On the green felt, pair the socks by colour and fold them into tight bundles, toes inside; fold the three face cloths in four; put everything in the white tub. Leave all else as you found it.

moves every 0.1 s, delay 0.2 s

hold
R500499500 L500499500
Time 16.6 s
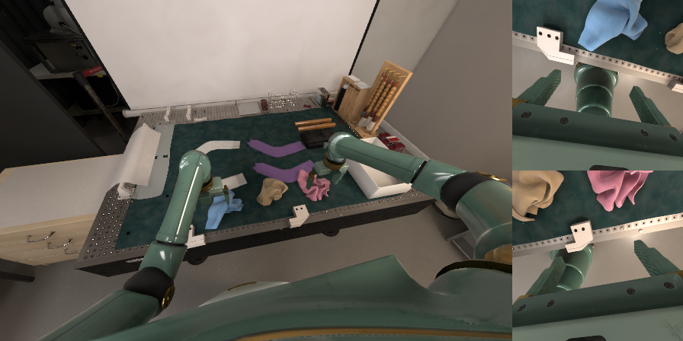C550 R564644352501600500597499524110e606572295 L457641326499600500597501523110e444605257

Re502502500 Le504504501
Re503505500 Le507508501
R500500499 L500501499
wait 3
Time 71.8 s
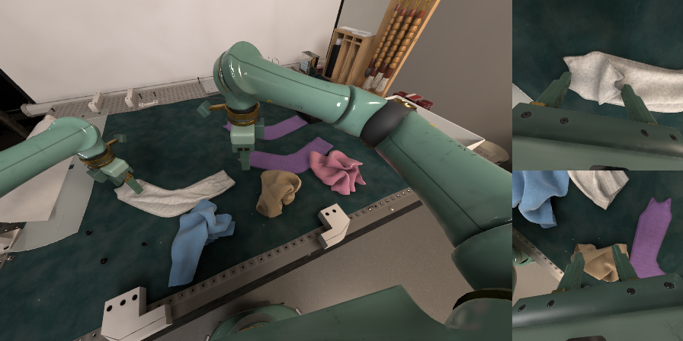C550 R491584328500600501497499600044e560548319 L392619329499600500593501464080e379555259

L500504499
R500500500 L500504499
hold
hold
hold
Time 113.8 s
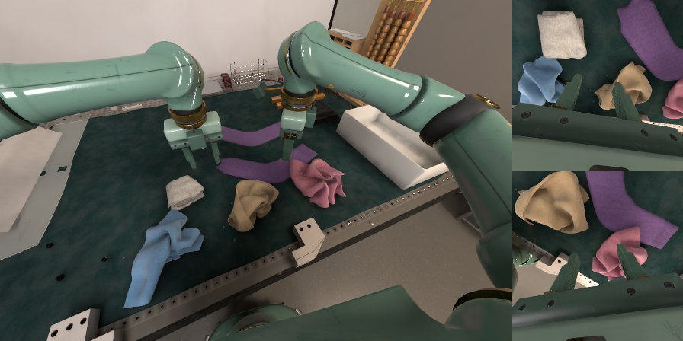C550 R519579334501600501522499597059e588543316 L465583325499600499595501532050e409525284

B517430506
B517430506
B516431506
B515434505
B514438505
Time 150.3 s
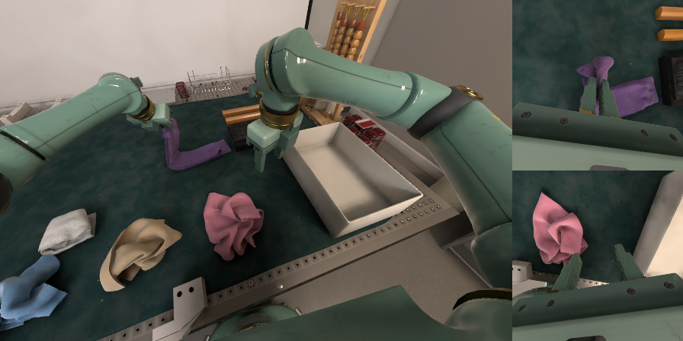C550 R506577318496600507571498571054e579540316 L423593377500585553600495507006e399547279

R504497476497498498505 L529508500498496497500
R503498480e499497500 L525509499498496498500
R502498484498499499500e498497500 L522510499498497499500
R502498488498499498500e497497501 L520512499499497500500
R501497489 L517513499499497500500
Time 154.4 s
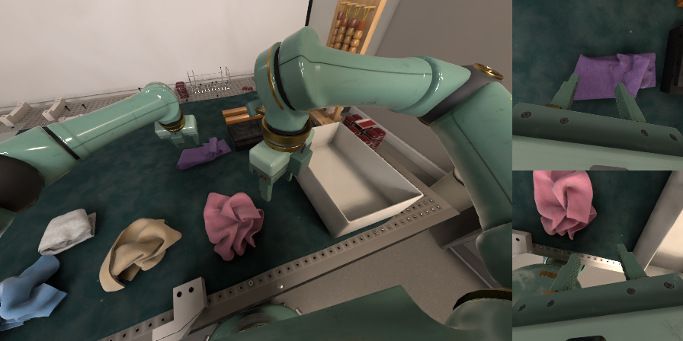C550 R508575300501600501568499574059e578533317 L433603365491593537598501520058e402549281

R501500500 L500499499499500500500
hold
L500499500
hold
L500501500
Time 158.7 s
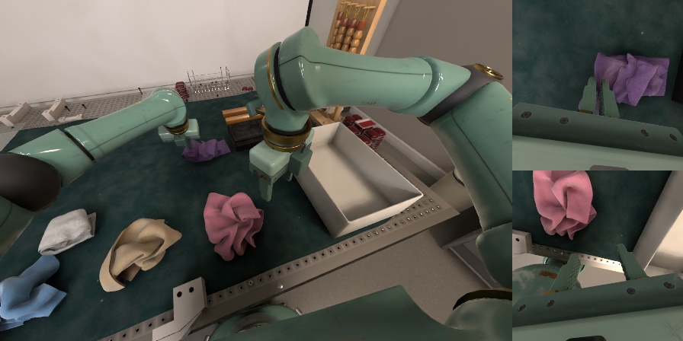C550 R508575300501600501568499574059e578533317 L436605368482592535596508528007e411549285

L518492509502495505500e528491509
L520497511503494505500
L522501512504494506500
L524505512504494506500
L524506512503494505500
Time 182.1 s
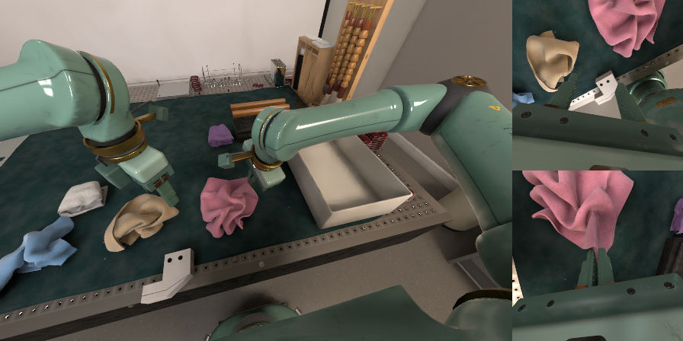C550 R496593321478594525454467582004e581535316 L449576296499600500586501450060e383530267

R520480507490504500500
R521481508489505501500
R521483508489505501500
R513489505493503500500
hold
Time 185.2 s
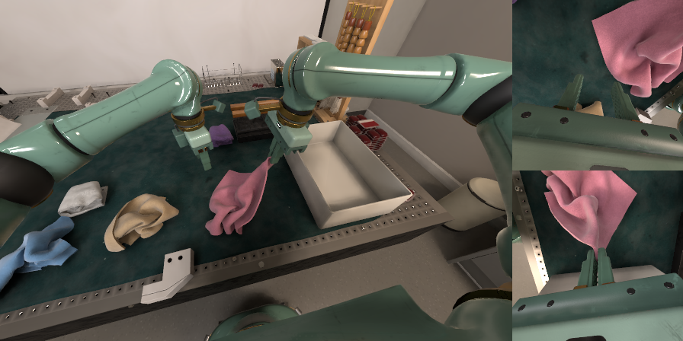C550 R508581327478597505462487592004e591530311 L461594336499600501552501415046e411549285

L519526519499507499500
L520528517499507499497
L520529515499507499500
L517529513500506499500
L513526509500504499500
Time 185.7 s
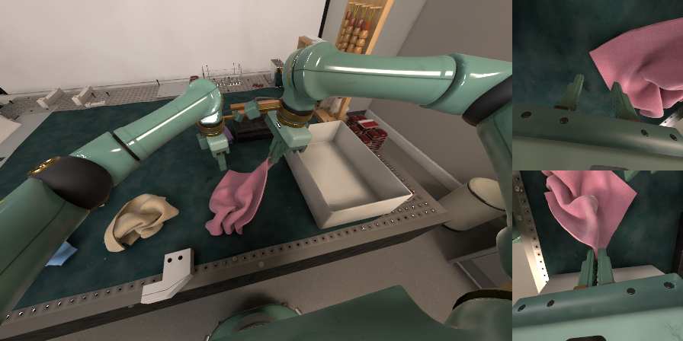C550 R508581327478597505462487592004e591530311 L470607346501600497540497409043e429556288

L508522505
L503516503500501500500
L501513501
L500510500
L500509500
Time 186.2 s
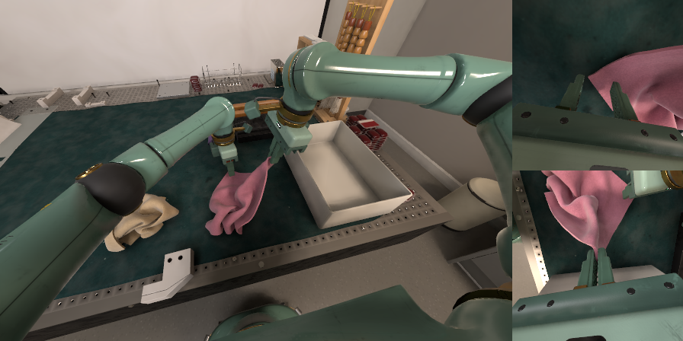C550 R508581327478597505462487592004e591530311 L474618348502600496537496407043e438560288

L500507500
L500505499
hold
hold
L500501498501500500485
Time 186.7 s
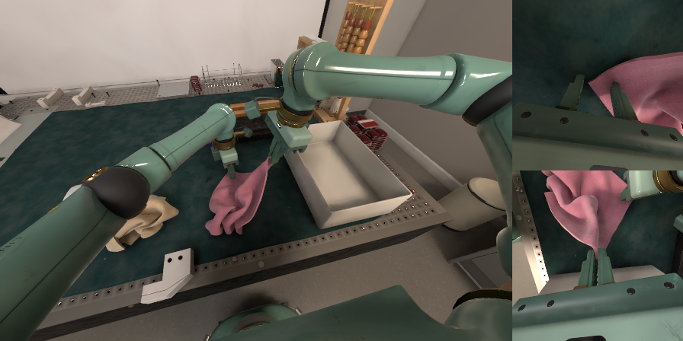C550 R508581327478597505462487592004e591530311 L474621348502600496537496407043e439561288

L501501497501500500474
L501501495
L500502496501500501492
L501501497
L500501497501500501495
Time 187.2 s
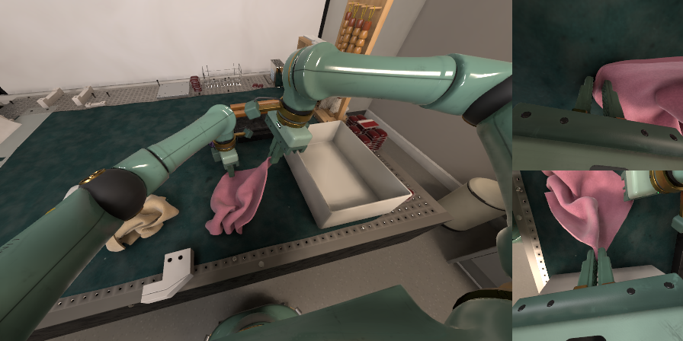C550 R508581327478597505462487592004e591530311 L474621347502600498537497407008e436562287

hold
L500501497
hold
hold
hold
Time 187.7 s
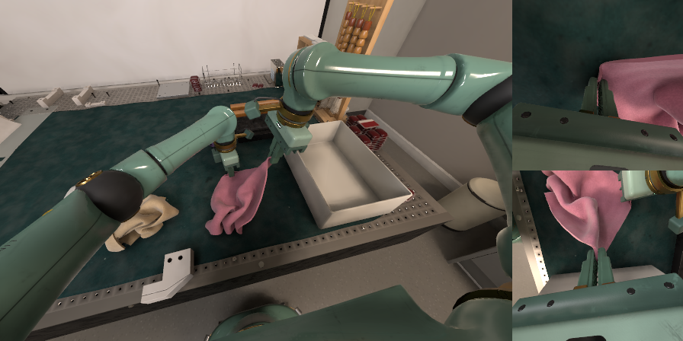C550 R508581327478597505462487592004e591530311 L475621346501600499536499407005e435563287

L500500498
hold
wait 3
R500497500501493500500 L496492498501500499500
R501495501502487500500 L493483496502501498500
R501494501503484500500 L491479495502501497500
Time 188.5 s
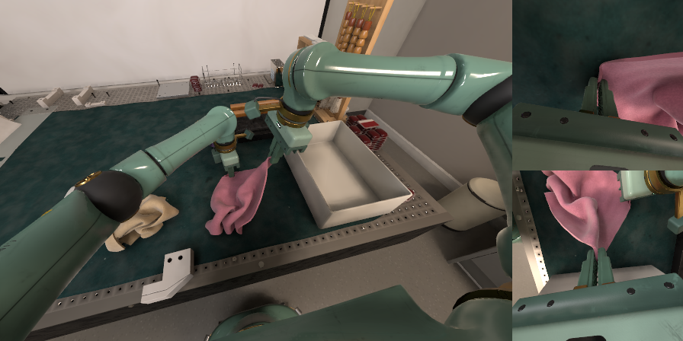C550 R508581327478597505461487591004e591530311 L475621346501600499537498407005e434563287

R500494500503483500500 L491480494502501497500
R500494501503483499500 L491480494502500497500
R500493501503483499500 L491480494502500497500
R500493501503483500500 L491480494501501497500
R500494501503483501500 L491481494501501497500
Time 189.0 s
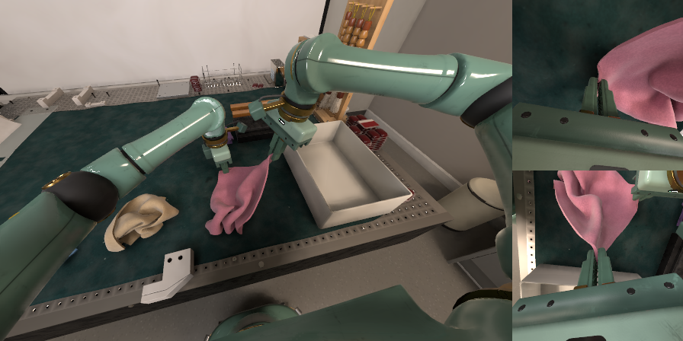C550 R509578328478597503436483575004e591531311 L470611343506600503536501407004e421561285

R500493501503483501500 L491481494500501497500
R500492500503483500500 L490481493500501497500
R500492501503483500500 L489481492501501497500
R499492501503483501500 L488482491501501497500
R499492500503483502500 L487481491500501497500
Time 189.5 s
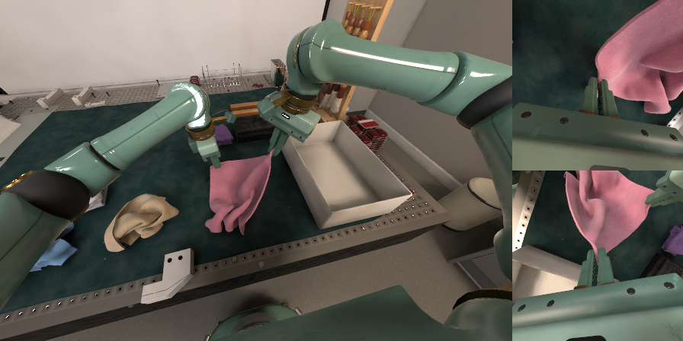C550 R509575328476597501417479551004e591532312 L465601340511599505534501406004e412558283

R499492500503483502500 L488481492500501497500
R500492500503483501500 L488481492501501497500
R500492501504483501500 L487482491501501497500
R499492501504483502500 L487482491501501497500
R500492501503483502500 L489482492500501497500
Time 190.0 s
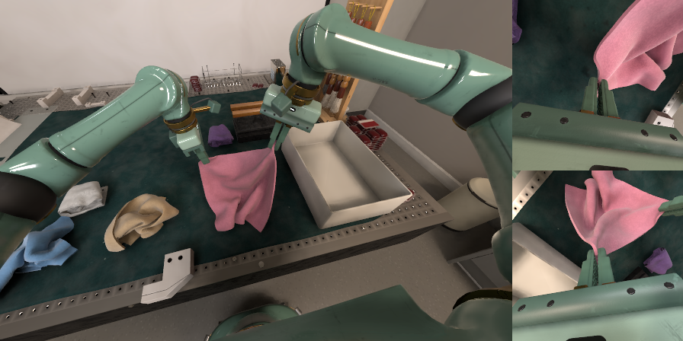C550 R509571329474596499406474522004e590533312 L459591336517598507533501405004e402554280

R500492501503483502500 L490482493500501497500
R500492501503483502500 L490482493
R499491501504483502500 L492482492501501498500
R499491501504483502500 L494482492501501497500
R498491501504483502500 L495483493e492496495
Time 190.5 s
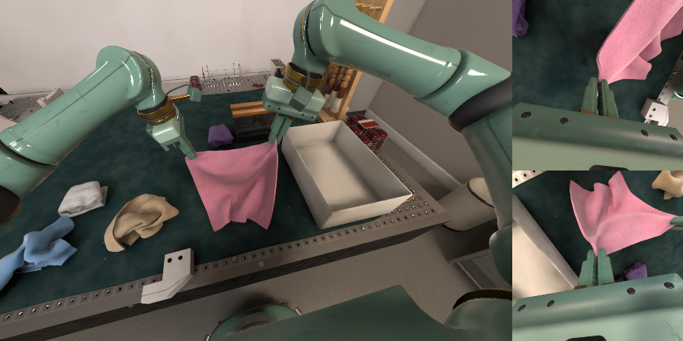C550 R508567330471596496405470490004e590534312 L453582332522597507531500405004e395550276

R499491501504483502500 L495483494501501498500
R499490500504483502500 L495483493501501498500
R499490500505483502500 L495482493501501498500
R498490500505483502500 L496482493501501498500
R499490501504483502500 L497483493500502498500
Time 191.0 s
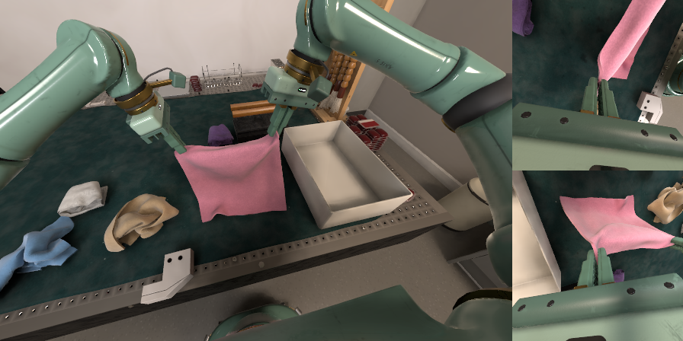C550 R508562331469595493414469460004e588535313 L450573328526596509530501405004e391546274

R498489501504483502500 L497484493500502498500
R498489501505483502500 L497484493501501498500
R498489501505483502500 L497484493501501498500
R498490501505483502500 L498485493
R498490501505484502500 L498486493500501499500
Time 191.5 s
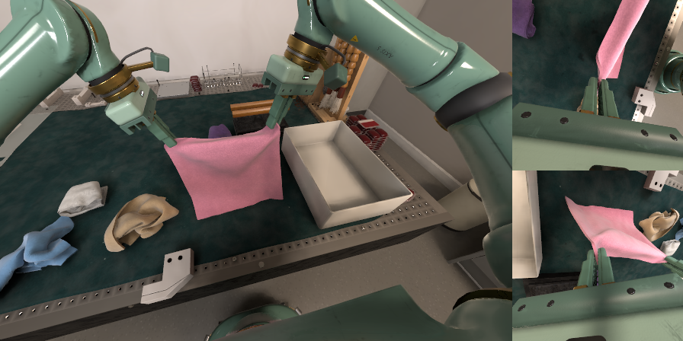C550 R506556332468594492432471433004e585535314 L448565325530595510528501404004e388542272

R498490501505484503500 L498486493501501498500
R497491501505484503500 L497486493
R498492500505484502500 L497486494501501499500
R498492500506484502500 L498487495500501499500
R499492501506484503500 L499487495500500498500
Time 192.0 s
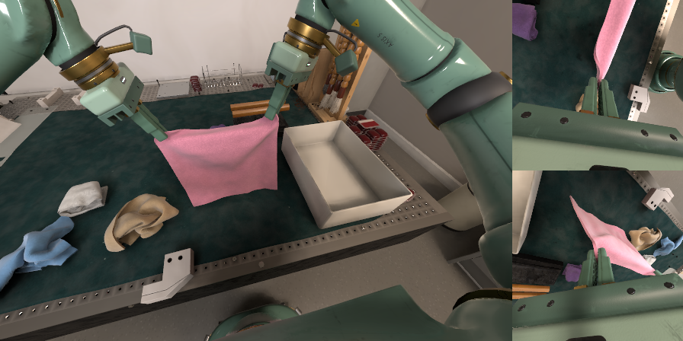C550 R505552333466594490457475413004e582535315 L447557322532594510527501404004e386538270

R499493501505484503500 L499487495
R498494501505485503500 L498487495501500499500
R498494500506485502500 L498488495501501499500
R499494500506485502500 L499488495500500498500
R498493500506485502500 L499489495500500498500
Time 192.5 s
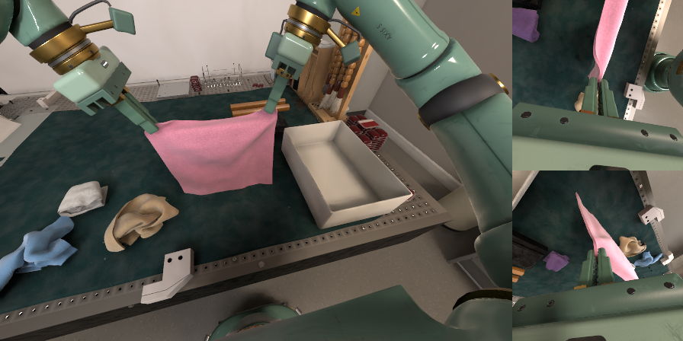C550 R504549333464593489481482403004e580536316 L446552320534593511527501404004e384535268

R498494500506485503500 L499490496
R498494500506485503500 L499490496
R498495500505486502500 L500490496500500499500
R499497500503491501500 L500493497
L500497498
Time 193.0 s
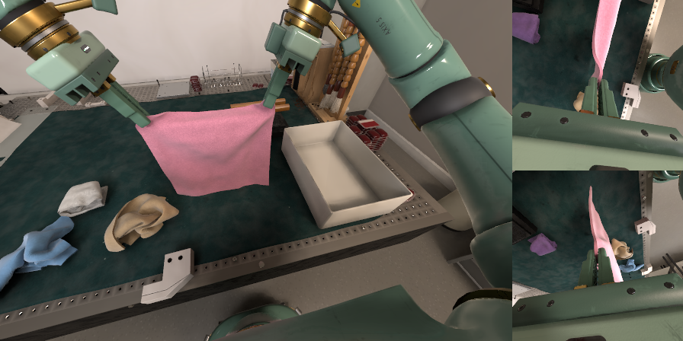C550 R503545334463592489512493401004e577537317 L446546318537592511527501404004e383531267

Le501504502
hold
hold
hold
hold
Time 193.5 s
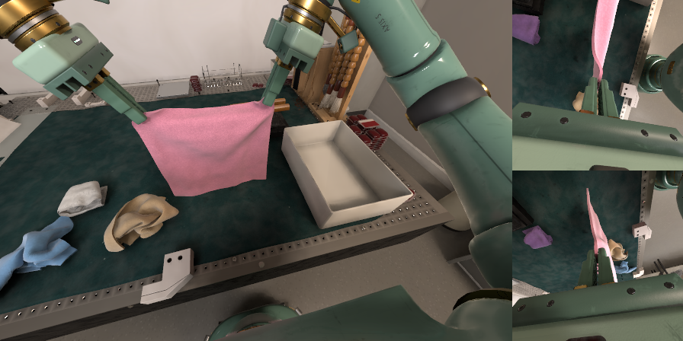C550 R502544334463592489517495402004e577537317 L446544317538592511527501404004e383532267

hold
hold
hold
hold
hold
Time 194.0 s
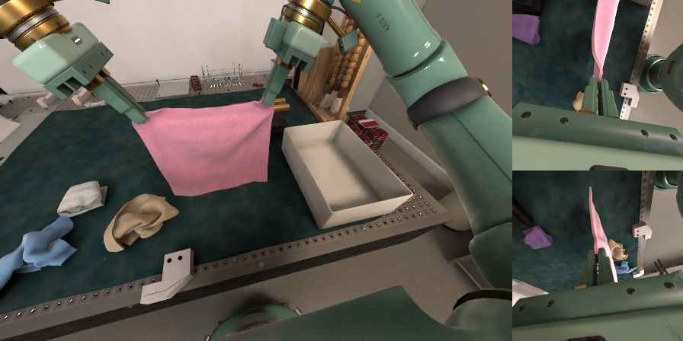C550 R502544334463592489517495402004e577537317 L446544317538592511527501404004e383532267

hold
hold
hold
hold
hold
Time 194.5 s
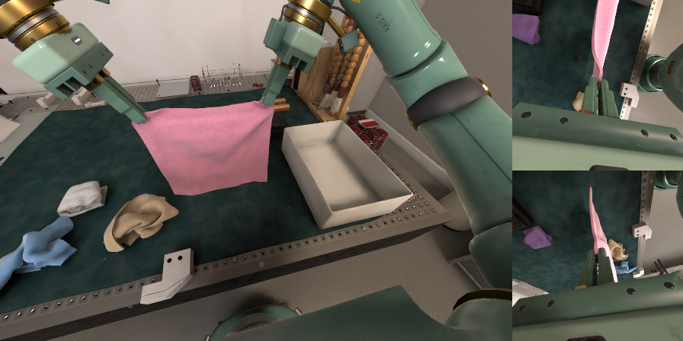C550 R502544334463592489517495402004e577537317 L446544317538592511527501404004e383532267

hold
hold
hold
hold
R507500487503499501500 L505499487502500501500
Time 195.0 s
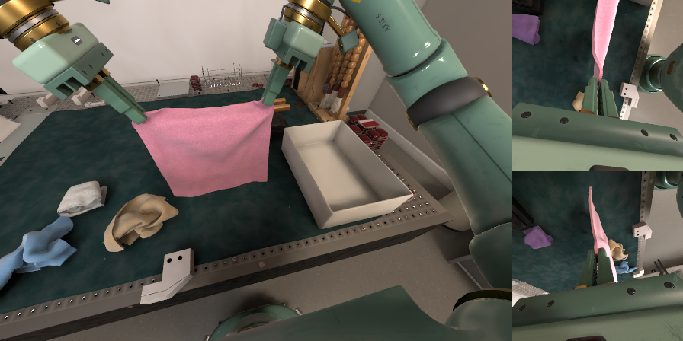C550 R502544334463592489517495402004e577537317 L446544317538592511527501404004e383532267

R513500475505498501500 L510499475504500501500
R517499470506498501500 L513498470505499501500
R516498472505498501500 L511499471504499501500
R512499475504499501500 L508500474504499501500
R510499477504500501500 L507501476504500501500
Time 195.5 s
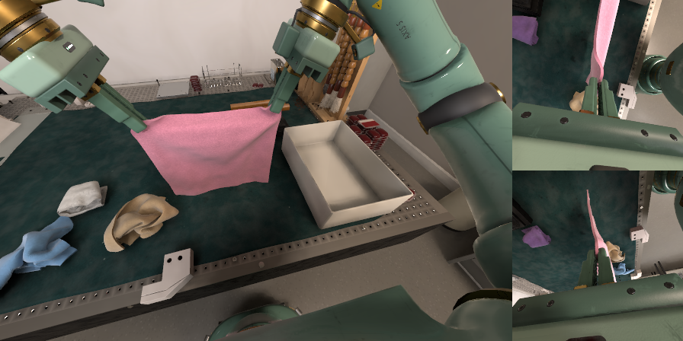C550 R507544325461592495519502402004e586539314 L450544308536592517528507404004e380531263

R508499478504500501500 L506501478504500501500
R507500480504500501500 L505501480503500501500
R505503481504500501500 L504502482503499501500
R504505483504501501500 L503504483504499501500
R504505484503501501500 L504506484504499501500
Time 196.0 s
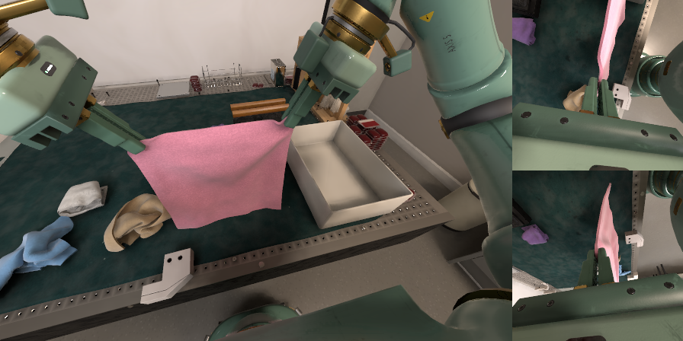C550 R512544314459591502519511402004e592539311 L453545297534591524529514405004e377530259

R504505487503501500500 L504506487503500501500
R503507490502500500500 L503506491502500501500
R502507494 L501507495
R501507498501500500500 L500508498501500500500
R500508501 L500509501e501510501
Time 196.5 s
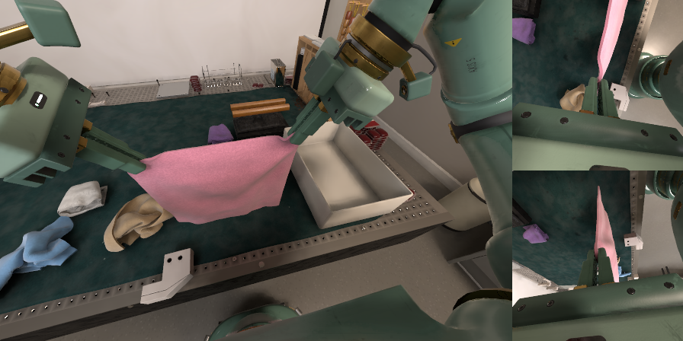C550 R514548307458590507518516403004e595541310 L455548290532590530530520407004e375531257

R499510504500500500500 L500510503e501512502
R499511506 L499511505
R499512507 L498512506500500501500
R498512508 L498511508
R497511511499500499500 L497511510499500500500
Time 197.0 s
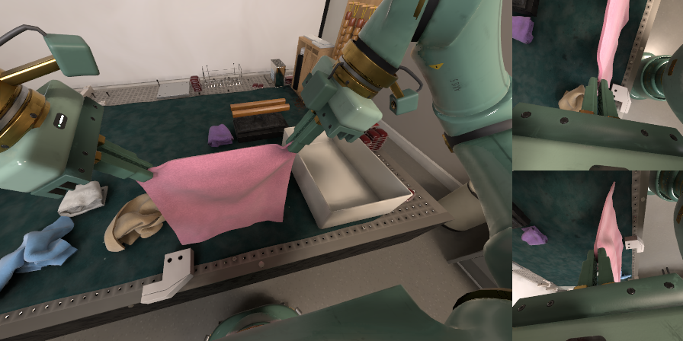C550 R513553309458590508518516403004e595547309 L455554292533590530529521407004e375537257

R497510514498500499500 L496510514498500500500
R495510519497499498500 L495510519497500500500
R493510522496499498500 L495510522495501500500
R493510524495499498500 L494510523495501500500
R493511524496499497500 L494510523495501500500
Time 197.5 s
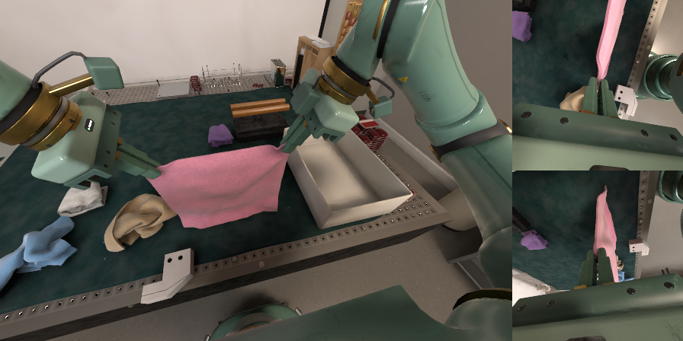C550 R511559317460591504519512403004e592552310 L453560300533591526529517406004e377542259

R494512523497499497500 L494512522496500500500
R494513521497500498500 L494514521496500500500
R495514521497500498500 L493515521496501501500
R495515521497500497500 L494516521496501501500e509512509
R495517521498500497500 L494516520497500501500e510512509
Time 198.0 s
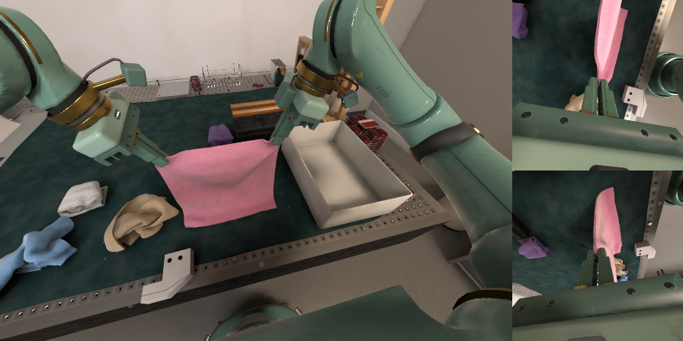C550 R508566329464593496521504402004e585555312 L449566312533593517528508404004e380546263

R495517521498499497500 L494516520497500501500
R495516521 L494516521497500501500
R495516522499500498500 L494517521497500502500
R495518521499500498500 L494517521498500502500
R495518521499500498500 L495516521498500501500
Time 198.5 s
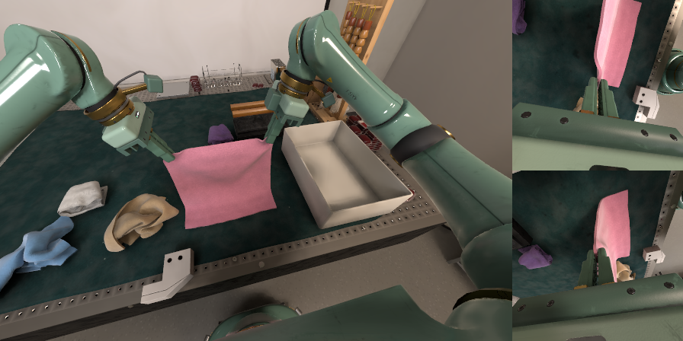C550 R505575340468594491522498402004e577559314 L446575323532594510527501404004e386551268

R495517521499500498500 L495516521498500501500
R495516521499500498500 L494516522499500502500
R495517522500500497500e477508501 L493517521499500502500
R494517522e473511499 L493518521499500502500
R493517522500500498500e465516496 L494519521499500501500
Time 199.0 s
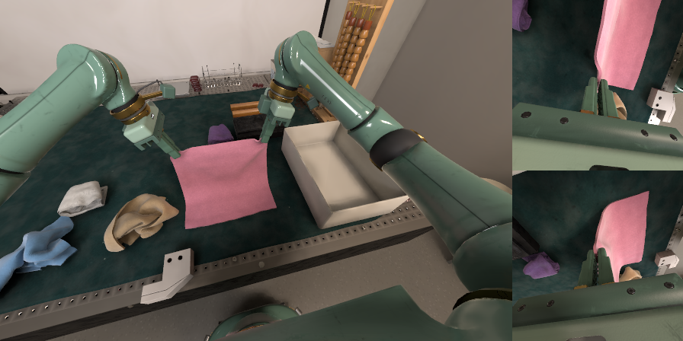C550 R502584351472595487522494403004e567562315 L443584334530595506526498403004e392554273

R494516519500500498500e459518494 L495518520499500501500
R496512511e471514494 L497512512
L499503504500500501500
hold
hold
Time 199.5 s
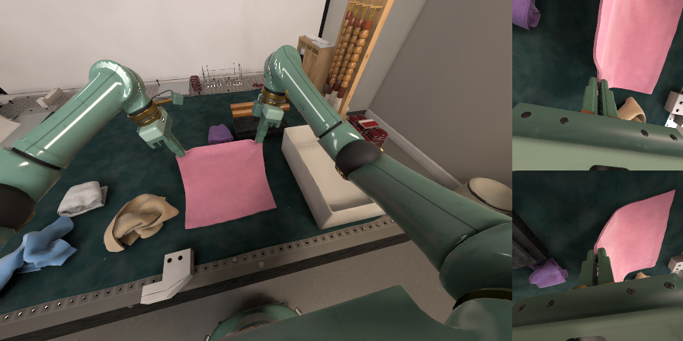C550 R499592360475596486523492403004e553568313 L441593343528596504526496403004e399557277

L500500500
hold
hold
R501499498500501500500 L500498498
R502498493500506499500 L501498492501500501500
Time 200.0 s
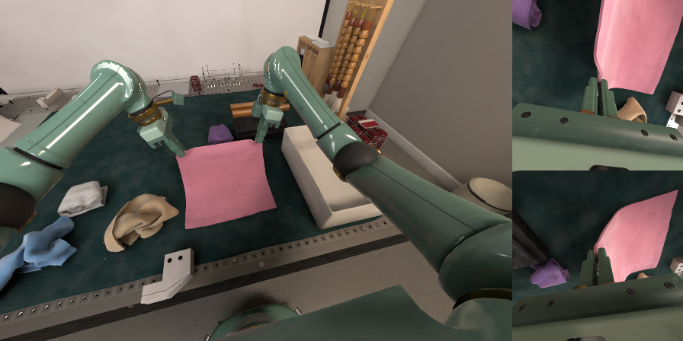C550 R499592360475596487522493403004e553568313 L441592343528596504526496403004e399557277

R503497487500511499500 L502497486502500501500
R503496484500513499500 L503496483503499502500
R503497483500514499500 L503496484503499502500
R503497483499514499500 L502496484503500501500
R503496483499513499500 L502497483502500501500
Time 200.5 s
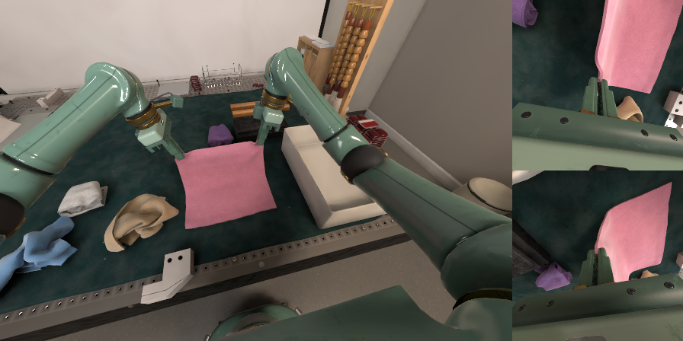C550 R500591355474596492507493400004e560571312 L442591338526596508527501404004e394558273

R503496483499513500500 L502496482502500501500
R503496483500513500500 L502497483502500501500
R502498489500509500500 L501498489502500501500
R501499495
R500499499499500500500
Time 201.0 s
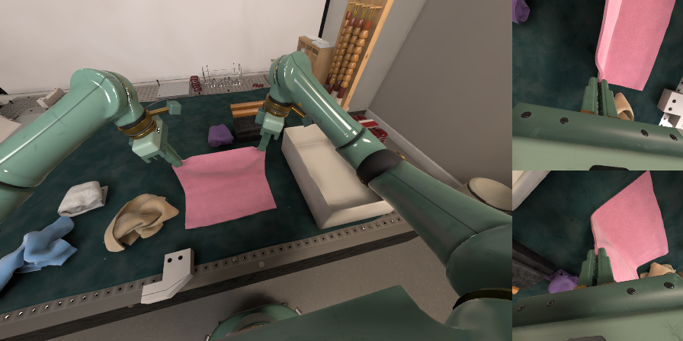C550 R502590347474597498483493402004e568572311 L443590330524596513527506404004e388558268

R500499500
hold
hold
hold
hold
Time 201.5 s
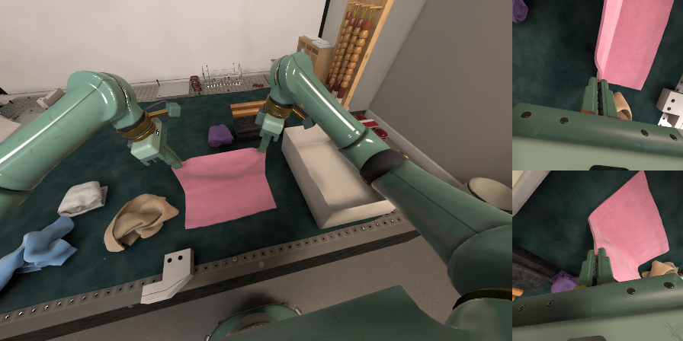C550 R502590347474596497482492402004e568571311 L443590329524596513527506404004e388558268

Re504496502
Re512485505
Re518476507
Re519471507
Re518469506
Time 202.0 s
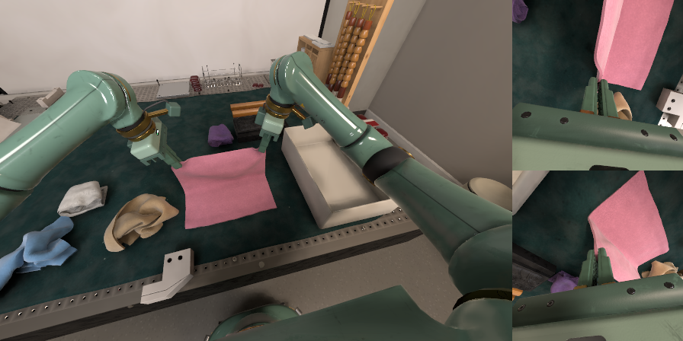C550 R502589346474597497483492402004e572566312 L443590329524596513527506404004e388558268

Re516468505
Re514467504
Re512467503
Re510465502
Re506465502
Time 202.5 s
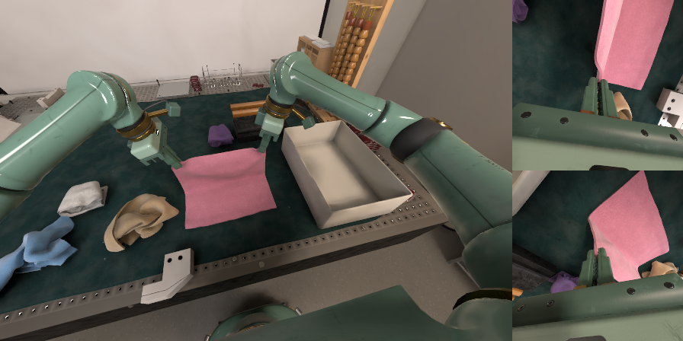C550 R502590347474597497483493402004e580550315 L443590329524596513527506404004e388558268

Re504468501
hold
hold
hold
hold
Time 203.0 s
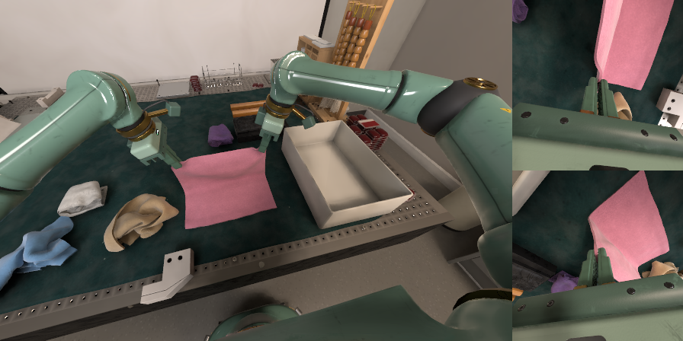C550 R502589347474596497482492402004e581538316 L443590329524596513527506404004e388558268

R503502490503497500500 L502501491502500501500
R505504481507493500500e515500494 L504503482504499502500e492508489
R505506476509492501500e517501493 L506505476506499503500
R505506477508493501500 L506507476506499503500
R505509478507495500500 L505509478505500502500
